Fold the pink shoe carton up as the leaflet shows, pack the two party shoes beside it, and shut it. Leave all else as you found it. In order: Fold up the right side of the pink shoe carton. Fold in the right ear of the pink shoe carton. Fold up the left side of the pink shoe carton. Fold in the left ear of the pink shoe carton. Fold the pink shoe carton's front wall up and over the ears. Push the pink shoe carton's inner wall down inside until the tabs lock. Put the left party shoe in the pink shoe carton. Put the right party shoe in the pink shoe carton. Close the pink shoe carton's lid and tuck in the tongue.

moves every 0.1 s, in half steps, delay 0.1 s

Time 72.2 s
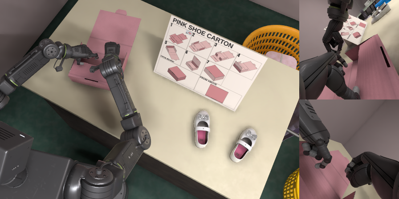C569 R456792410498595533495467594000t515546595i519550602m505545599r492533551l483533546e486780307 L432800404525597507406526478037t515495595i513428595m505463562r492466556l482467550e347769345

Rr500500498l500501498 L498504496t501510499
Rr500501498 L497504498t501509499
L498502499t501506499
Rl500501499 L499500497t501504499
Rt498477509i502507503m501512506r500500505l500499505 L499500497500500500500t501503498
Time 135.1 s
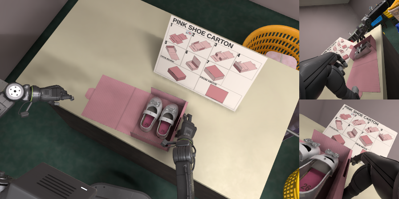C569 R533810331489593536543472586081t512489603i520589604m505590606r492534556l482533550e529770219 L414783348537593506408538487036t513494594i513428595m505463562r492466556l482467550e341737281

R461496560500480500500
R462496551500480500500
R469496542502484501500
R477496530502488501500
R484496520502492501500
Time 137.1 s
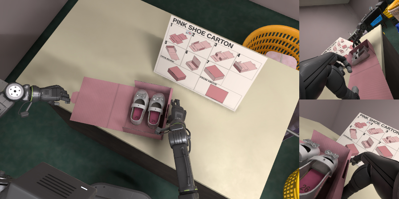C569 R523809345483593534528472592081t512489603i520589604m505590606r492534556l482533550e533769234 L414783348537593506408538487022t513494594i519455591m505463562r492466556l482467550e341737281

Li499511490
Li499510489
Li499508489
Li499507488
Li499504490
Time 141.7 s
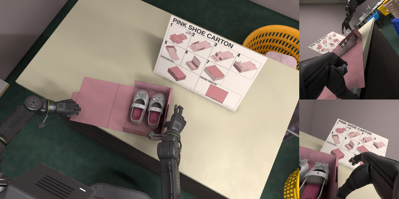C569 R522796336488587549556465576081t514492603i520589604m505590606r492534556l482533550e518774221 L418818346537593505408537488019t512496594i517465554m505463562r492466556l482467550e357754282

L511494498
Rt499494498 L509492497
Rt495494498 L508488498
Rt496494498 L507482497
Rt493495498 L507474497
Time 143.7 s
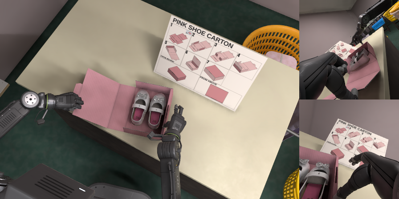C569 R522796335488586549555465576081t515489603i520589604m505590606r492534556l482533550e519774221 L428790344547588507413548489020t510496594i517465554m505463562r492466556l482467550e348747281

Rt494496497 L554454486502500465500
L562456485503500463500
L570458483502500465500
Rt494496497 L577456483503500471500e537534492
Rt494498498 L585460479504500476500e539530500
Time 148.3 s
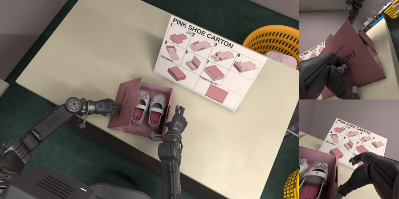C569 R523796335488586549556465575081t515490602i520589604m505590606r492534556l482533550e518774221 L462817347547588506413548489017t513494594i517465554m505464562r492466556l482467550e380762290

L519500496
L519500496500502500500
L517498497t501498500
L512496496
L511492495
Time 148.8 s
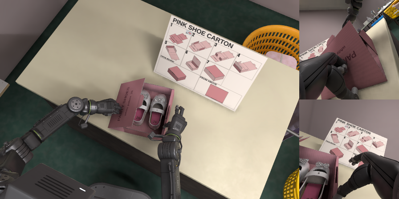C569 R523797335488587549556465575081t515489602i520589604m505590606r492534556l482533550e518774221 L464817347547588506412547490018t511495594i517465554m505464562r492466556l482467550e381762290

R502514497 L511486495
L511478495
L512472496t503498500
L513466495
L516464494
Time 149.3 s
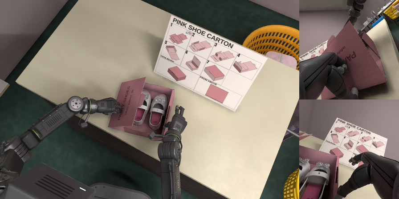C569 R523796335488587549556465575081t515488601i520589604m505590606r492534556l482533550e518774221 L464813347547588506412547490019t511496595i517465554m505464562r492466556l482467550e380761291

L520462492
L523460492
L527460492
L531460490
L533464491
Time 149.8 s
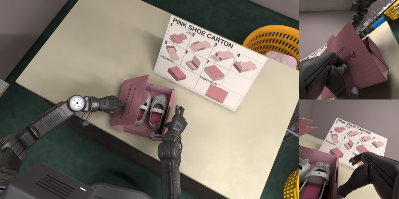C569 R523796335488587549556465575081t515488601i520589604m505590606r492534556l482533550e518774221 L469804346547588506412547490018t511495595i517465554m505463562r492466556l482467550e377759293

L526476491
hold
hold
hold
L501498498
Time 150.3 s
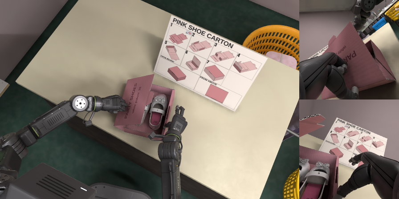C569 R523797335488587549557465575081t515488601i520589604m505590606r492534556l482533550e518774221 L472801345547588506412547490017t512494595i517465554m505463562r492466556l482467550e377759294

hold
R502514494502502497500 L492500502499500494500
R504514491502504497500e492500490 L475502507501502484500
R505514489502506497500e494500488 L458514512502504472500
L443538512505502462500
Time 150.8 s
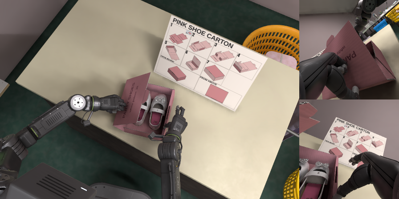C569 R523797335489587549558466574081t516489602i520589604m505590606r492534556l482533550e518774220 L469801346551586506415552491017t513494595i517465554m505463562r492466556l482467550e377759293

Rt490497498 L450554509504500459500
L473558503505498462500
L504546498503498471500
L528528495
Rt489496498 L538506495
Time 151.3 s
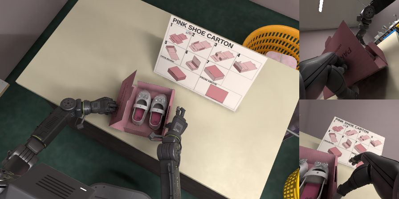C569 R524797334490587549559466573081t517490602i520589604m505590606r492534556l482533550e518774220 L464811347573568508432573493017t514494594i517465554m505463562r492466556l482467550e387767285

L536484493501500503500
L533472494498500513500
L531470494498502528500e465482519
R499512497 L531476494495500538500e458472536
R501508496506498495500t489497497 L529484496496500544500
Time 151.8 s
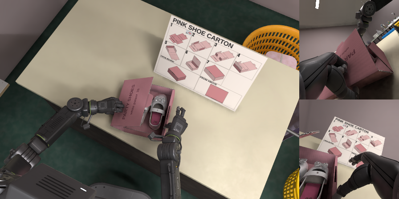C569 R524796334489587549559466573081t517490603i520589604m505590606r492534556l482533550e518774220 L470807346566575507426566493017t514494594i517465553m505463562r492466556l482467550e387766286

R501506496 L524492497498500542500
R500502493509498494500 L517496497498500535500
R500502493505496496500 L511500498498500530500
R502504494501494498500 L511502498498500528500
R503504495497494501500 L510504500498500523500
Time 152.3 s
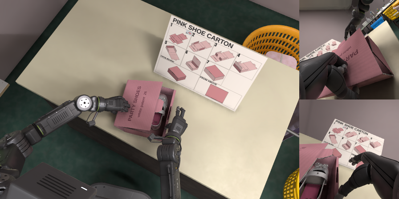C569 R523796334490585551557463573081t512490602i520589604m505590606r492534556l482533550e518774219 L474807346543590505410544491017t514494595i517465553m505463562r492466556l482467550e381759296

Rt495496498
hold
hold
Rt497497499 L499498497
hold
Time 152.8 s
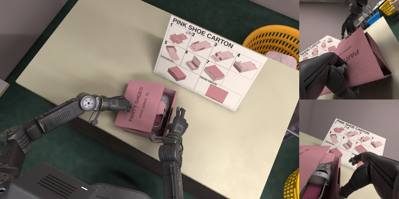C569 R524796333488586549556465575081t510489601i520589604m505590606r492534556l482533550e521773219 L475807346536593504407536491017t513494595i517465553m505463562r492466556l482467550e382756300

Rt498497499
hold
Rt498498498
Rt499498498
L501498496
Rt499497499
hold
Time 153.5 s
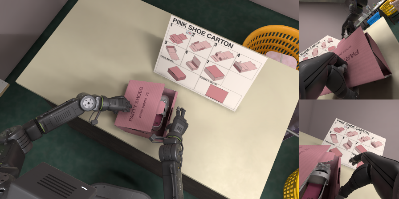C569 R524796333488586549556465575081t511488601i520589604m505590606r492534556l482533550e521773218 L475807346536593504407536491017t513494595i517465553m505463562r492466556l482467550e381756299

Rt499497499
L501500498
Rt500497499
R498504499501498498500
R497502498508486498500 L503500499499504504500
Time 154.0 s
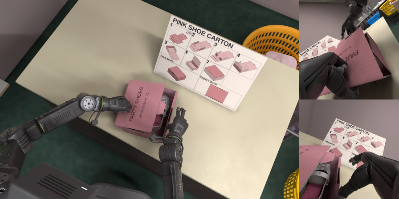C569 R524796333488586549556465575081t512488601i520589604m505590606r492534556l482533550e521773219 L475807346536593504407536491017t513494595i517465553m505463562r492466556l482467550e381756299

R493500495517472497500 L504502501500508507500
R493498493522462496500 L504502501498508506500
R491498492524458497500
R490498490524458497500
R490498490524458497500t497497498
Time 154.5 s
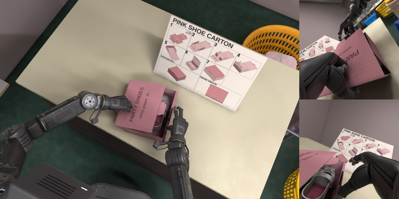C569 R522795333479580556539455580081t515489602i520589604m505590606r492534556l482533550e531769216 L475807346533594502406533494017t514494595i517465553m505464562r492466556l482467550e383755301

R490498493527456497500
R492498494524456497500t495496498
R492500497519456496500
R491502499512456496500t493496498
R489504502501454496500
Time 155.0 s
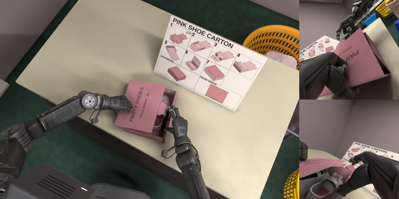C569 R519793332462572559513441580081t516490602i520589604m505590606r492534556l482533550e548760217 L475807346533594502406533494017t514494595i517465553m505464562r492466556l482467550e383755301

R492506504489458495500t492496498
R499510504479472495500
R505512506475488495500
R508514506473500496500t492497498
R505512506472504498500
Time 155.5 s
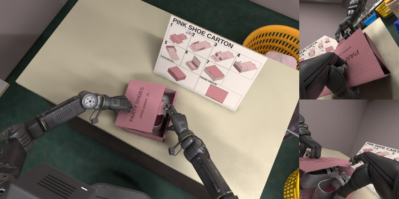C569 R517794333453578542494450587081t514488602i520589604m505590606r492534556l482533550e564745231 L475808346533594502406533494017t514494595i517465553m505464562r492466556l482467550e383755301

R503512507468502500500
R500514507466500500500
R500514507466494500500m500499500
R497514505467490502500t499499499
R495510504473484501500t501500500
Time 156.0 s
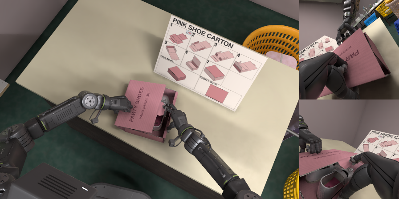C569 R517797335453585522494472596081t508486600i520589604m506590605r492534556l482533550e570734243 L475807346533594502406533494017t514494595i517465553m505464561r492466556l482467550e383755301

R493508503480478501500t502500500
R490504500488472496500t503500500
R488502499493468493500t503499500i501498501
R490498498497474493500
R492498497498486496500t502501502
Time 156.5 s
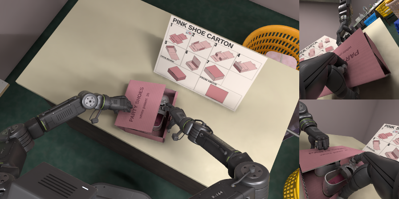C569 R515799335453588504475483595081t511486600i519589604m505589605r492534556l482533550e570715263 L475808346533594502406533494017t514494595i517465553m505464561r492466556l482467550e383755301

R499498497500504500500t502502503
R502498497502518501500i502500500
R507498497503526502500t501504502
R509498497506530502500
R511498495506534499500t502504502
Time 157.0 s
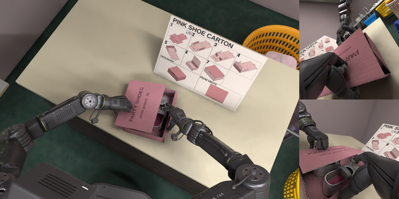C569 R516799335453588509485482597081t512487602i521588605m505589605r492534556l482533550e571721256 L475808346533594502406533494017t514494595i517465553m505464561r492466556l482467550e383755301

R515498493505540496500i500502500
R517498493502544494500t502504501
R520498492503546492500 L498500499501500498500
R517498493503546492500t502503501i499501500e476560447 L498498499501500491500
R517498493503546492500 L499494497501500484500
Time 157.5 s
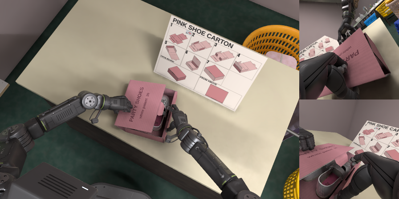C569 R519798334460589522511481598081t513490603i521589604m505589605r492534556l482533550e570735242 L475808346534594502406534494017t514494595i517465553m505464562r492466556l482467550e383755301

R515500493503546492500 L508490496500500493500
R513500492503546492500 L516490494500500507500
R513500492504546491500t500501500 L523490494500500517500
R512500494503544492500 L523490494499500519500e514476532
R508500496503532495500
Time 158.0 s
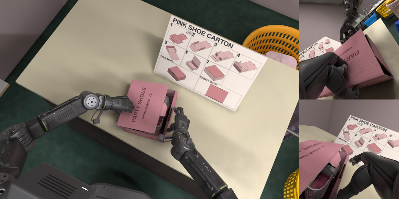C569 R524798333476591535543478588081t514489603i520590604m505589605r492534556l482533550e564746234 L478806345532595502405532494017t514494595i517465553m505463562r492466556l482467550e385754303

hold
L501498498
Rt499503501
hold
hold
Rt499504500
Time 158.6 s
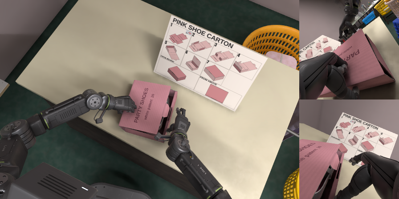C569 R524798332479591537549477584081t513489603i520590604m505589605r492534556l482533550e562748234 L479806345529596502405529494018t514494595i517465553m505463562r492466556l482467550e385753304

hold
Rt499506501
Rt499504501 L500498500
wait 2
L498498499
hold
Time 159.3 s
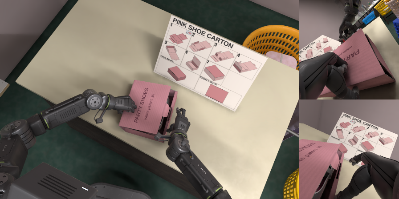C569 R524798332479591537549477584081t513491603i520590604m505589605r492534556l482533550e562748234 L479805345529596502405529494018t514494595i517465553m505463562r492466556l482467550e385753304

hold
hold
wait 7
Rt499503500
hold
hold
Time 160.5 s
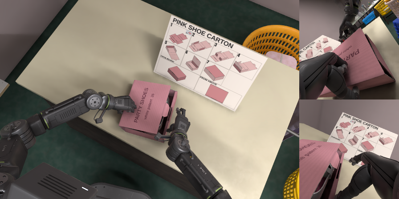C569 R524798332479591537549477584081t513492603i520590604m505589605r492534556l482533550e562748234 L479805345529596502405529494018t514494595i517465553m505463562r492466556l482467550e385753304

hold
Rt500502501
hold
hold
hold
Rt500501500
hold
hold
hold
Rt501501500
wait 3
Rt500502501
hold
hold
Rt500501500
hold
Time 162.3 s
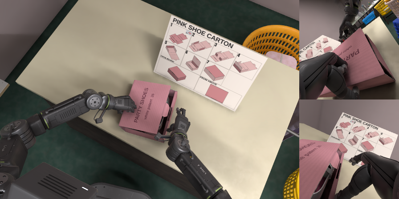C569 R525798332479591537549477584081t513492603i520590604m505589605r492534556l482533550e562748234 L479805345529596502405529494018t514494595i517465553m505463562r492466556l482467550e385753304

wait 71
Rt499501500
hold
hold
Rt500502500
hold
hold
hold
Rt500501501
hold
hold
hold
Rt499501500
hold
hold
hold
hold
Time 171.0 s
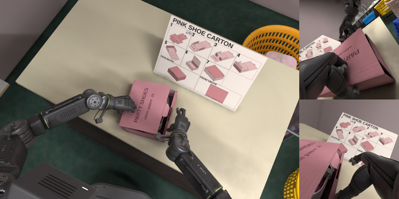C569 R525798332479591537549477584081t513493603i520590604m505589605r492534556l482533550e562748234 L479805345529596502405529494017t514494595i517465553m505463562r492466556l482467550e385753304

hold
hold
hold
hold
hold
Rt500501500
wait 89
L500500500502500501500
L503498499501500503500
L506498499500500507500
L507498497499500509500
L507498497500500510500
